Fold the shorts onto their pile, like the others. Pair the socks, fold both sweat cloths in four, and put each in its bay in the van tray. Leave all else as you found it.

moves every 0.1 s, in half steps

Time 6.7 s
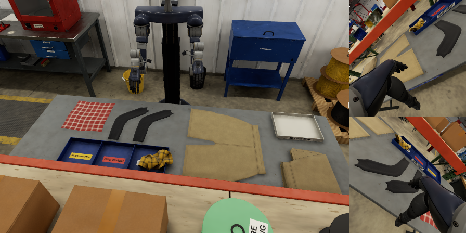C545 R427756591500600500494500400096t515488623i521606624m504606625r487607622l472604602e425764665 L532745592500600500507500600096t515512623i521394624m504394625r487393622l472396602e536761653

R499498502 L499498502
B501501500
B505505500
B509511499
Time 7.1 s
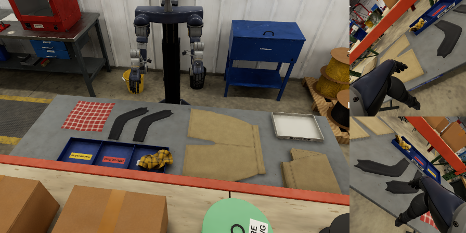C545 R427756590500600500494500400096t515488623i521606624m504606625r487607622l472604602e426764664 L533744591500600500507500600096t515512623i521394624m504394625r487393622l472396602e537761652

B514516498
B519520498
B523525498
R502500501 B527530497
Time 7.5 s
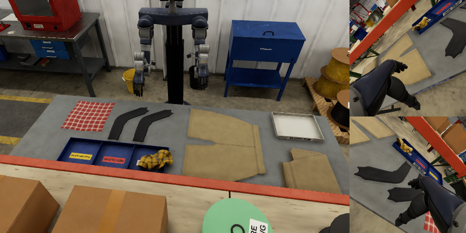C545 R436756580500600500493500400096t515488623i521606624m504606625r487607622l472604602e434764656 L541745581500600500507500600096t515512623i521394624m504394625r487393622l472396602e545761643

L503500503 B530534497
B534537497
B537540496
B540543496
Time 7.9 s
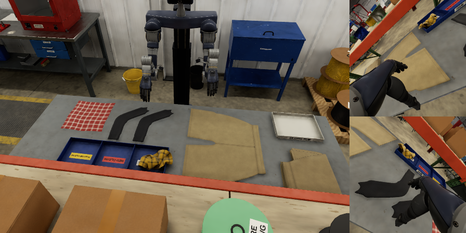C545 R451756564500600500492500400096t515488623i521606624m504606625r487607622l472604602e448764640 L556745564500600500509500600096t515512623i521394624m504394625r487393622l472396602e559761626

B542546496
B544549495
B546550495
B547551496
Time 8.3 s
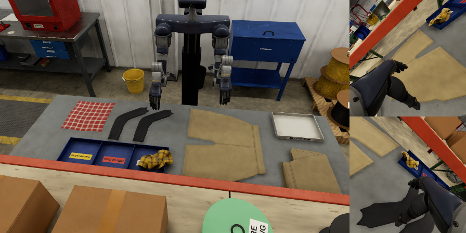C545 R469756543500600500490500400096t515488623i521606624m504606625r487607622l472604602e467764620 L575745541500600500510500600096t515512623i521394624m504394625r487393622l472396602e578761604

B547552496
B547552495
B547552495
B546551495
